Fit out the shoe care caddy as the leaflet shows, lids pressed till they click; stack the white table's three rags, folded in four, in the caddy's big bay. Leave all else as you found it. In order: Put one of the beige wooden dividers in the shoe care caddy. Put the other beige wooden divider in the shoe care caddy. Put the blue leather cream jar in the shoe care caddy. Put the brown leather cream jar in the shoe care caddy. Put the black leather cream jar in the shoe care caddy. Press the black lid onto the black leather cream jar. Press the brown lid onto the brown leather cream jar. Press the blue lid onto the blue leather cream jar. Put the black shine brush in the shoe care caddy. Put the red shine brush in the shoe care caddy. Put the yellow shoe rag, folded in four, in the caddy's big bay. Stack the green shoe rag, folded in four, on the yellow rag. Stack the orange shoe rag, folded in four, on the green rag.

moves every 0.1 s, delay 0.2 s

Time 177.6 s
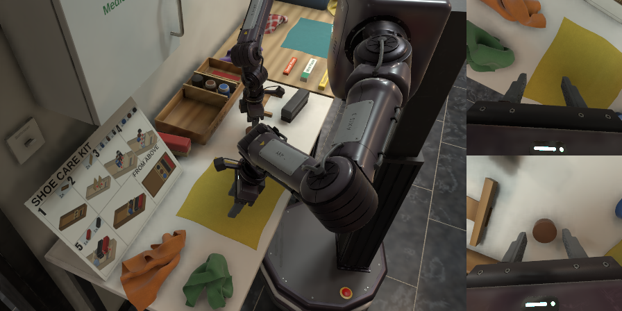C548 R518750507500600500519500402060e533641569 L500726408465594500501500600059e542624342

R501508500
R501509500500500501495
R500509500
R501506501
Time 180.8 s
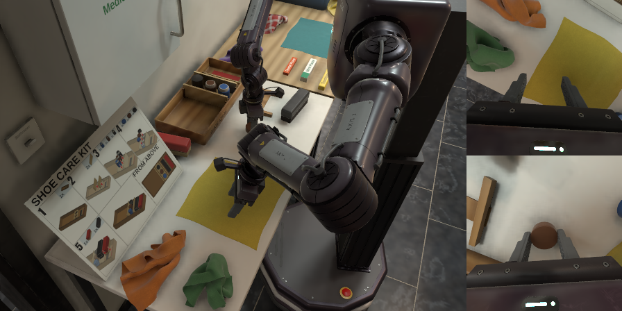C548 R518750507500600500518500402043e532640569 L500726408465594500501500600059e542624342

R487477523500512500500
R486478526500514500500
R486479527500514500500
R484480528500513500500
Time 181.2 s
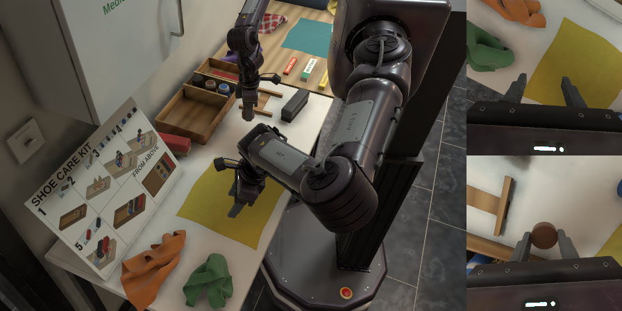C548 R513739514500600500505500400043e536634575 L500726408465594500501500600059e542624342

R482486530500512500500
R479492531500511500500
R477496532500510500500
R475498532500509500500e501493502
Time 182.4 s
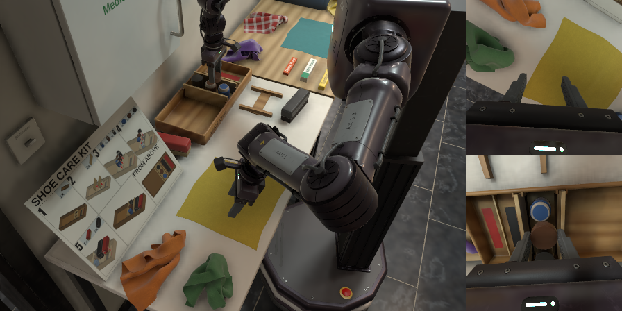C548 R484731554500600500461500408043e543626582 L500726408465594500501500600059e542624342

R498509502
R500507500
R500504500
hold
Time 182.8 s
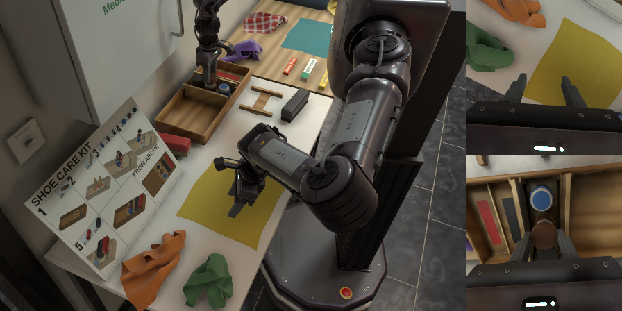C548 R480735557500600500459500409043e541628581 L500726408465594500501500600059e542624342

hold
hold
R502500499
hold
R501501499
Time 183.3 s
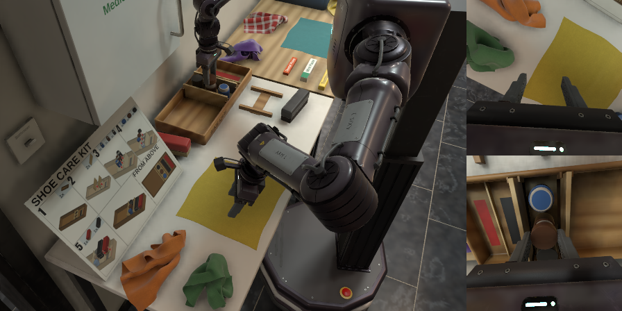C548 R480736557500600500459500409043e540629580 L500726408465594500501500600059e542624342

R501501500
R501502500
R501502500
R501502500
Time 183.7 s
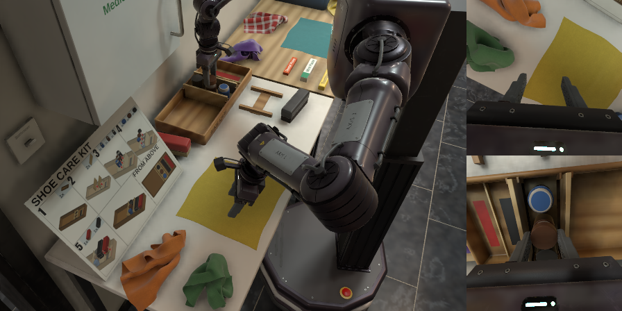C548 R480737556500600500459500409043e540629580 L500726408465594500501500600059e542624342

R501502500
R501502500
R501502500
R501502500
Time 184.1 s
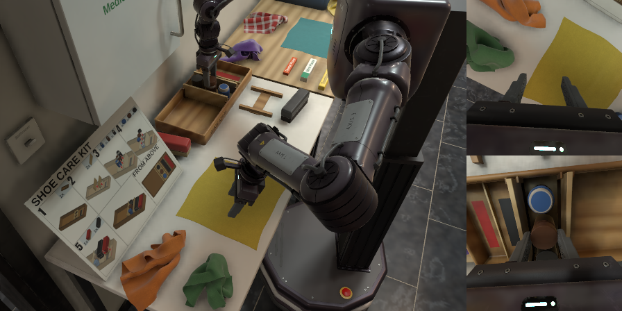C548 R480738557500600500459500409043e540630580 L500726408465594500501500600059e542624342

R501502500
R501502500
R501502500
R501502500
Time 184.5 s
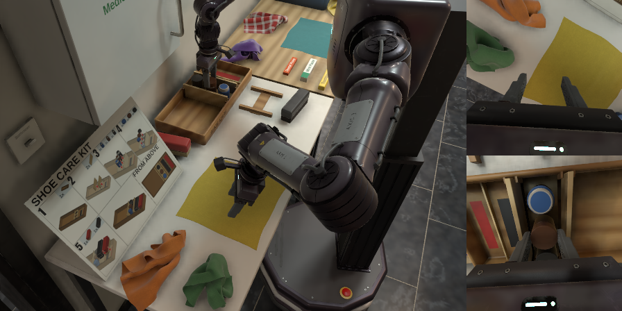C548 R480740557500600500459500409043e540631579 L500726408465594500501500600059e542624342

R502502500
R502502499
R501502499
R502503500
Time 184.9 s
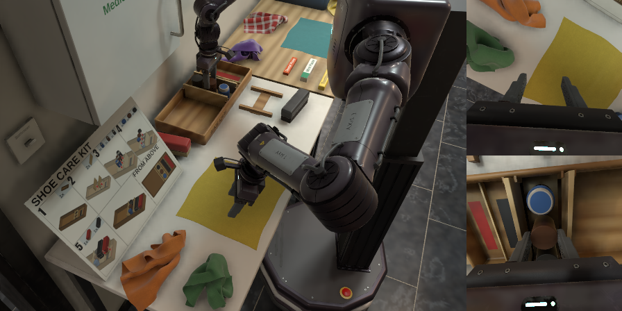C548 R480741557499600500459500409043e539631579 L500726408465594500501500600059e542624342

R501499500
hold
R501500500
hold
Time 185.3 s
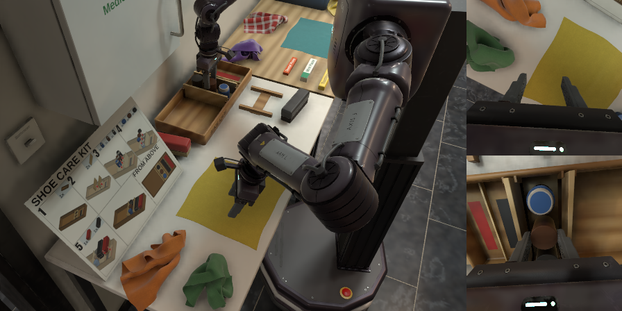C548 R480741557499600500459500409043e539631579 L500726408465594500501500600059e542624342

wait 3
R502502500
R502505500
R502508500
R502509499
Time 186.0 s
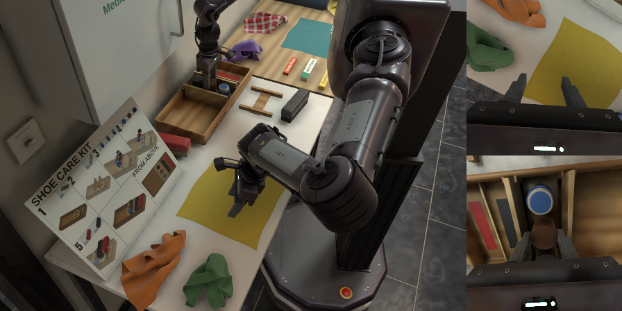C548 R480741557499600500459500409043e539631579 L500726408465594500501500600059e542624342

R502510499
R502511500
R502512500
hold
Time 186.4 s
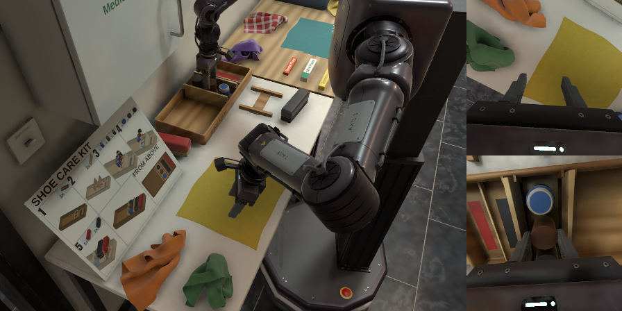C548 R480741557499600501459500409043e539632578 L501726408465594500501500600059e542624342

hold
hold
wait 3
R503509500
R503505500
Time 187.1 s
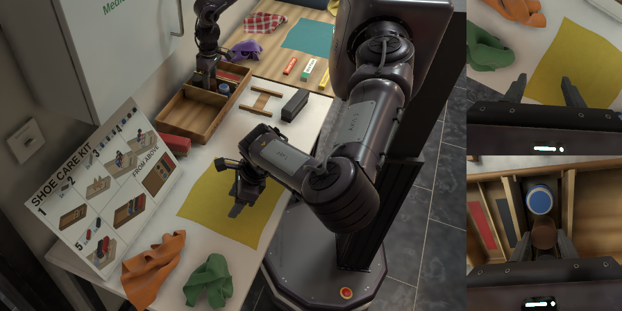C548 R480741557499600500459500409043e539632578 L501726408465594500501500600059e542624342

R502503500
R502501499500500499515
R502500499500500500508
hold
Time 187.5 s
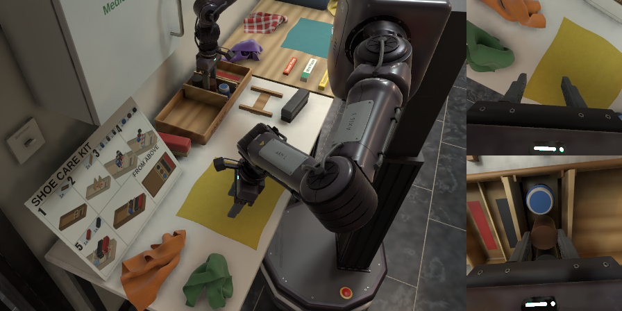C548 R480741557500600500459500409043e539632579 L500726408465594500501500600059e542625342

R502500500
hold
hold
hold
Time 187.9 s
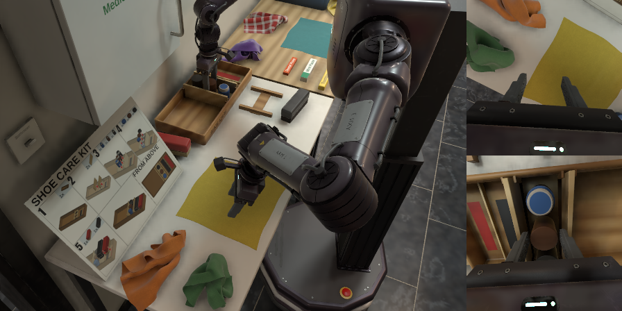C548 R480741557500600500459500409051e539632579 L500726408465594500501500600059e542624342

hold
R501498500
R501496500
R502491499
R503486498
R507484495500498500500
R512484489500497500503
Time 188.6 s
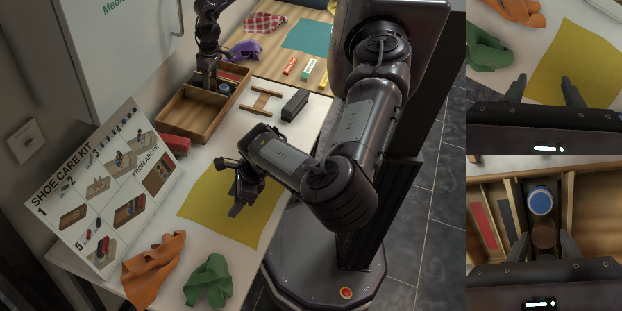C548 R481739556500600500459500409051e540631579 L500726408465594500501500600059e542624342

R518488480500495500500
R524494473500492499505
R527497470500491499500
R528497469500491500500e500499500
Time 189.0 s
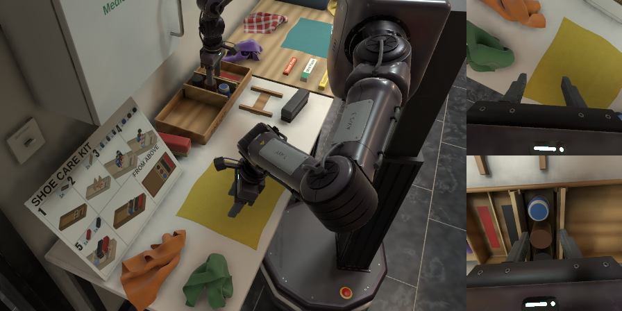C548 R485733551499600500463500407051e543628582 L500726408465594500501500600059e542624342

R528498469499491500500e499500499
R527498468499491500503e496501497
R525500468500491499500
R523502467500490499500
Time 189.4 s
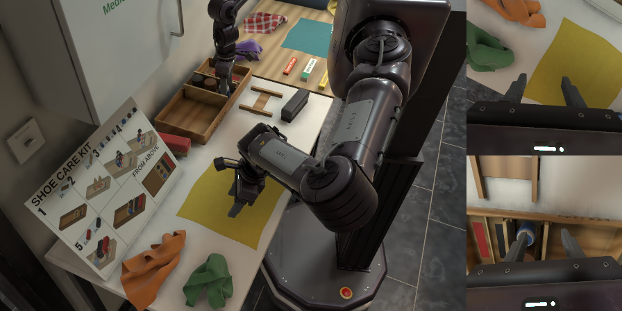C548 R497732537500600500477500403056e544628583 L500726408465594500501500600059e542624342

R520504467500490500500
R518506467500490500500
R517506467499490500500
R518506467499490500500
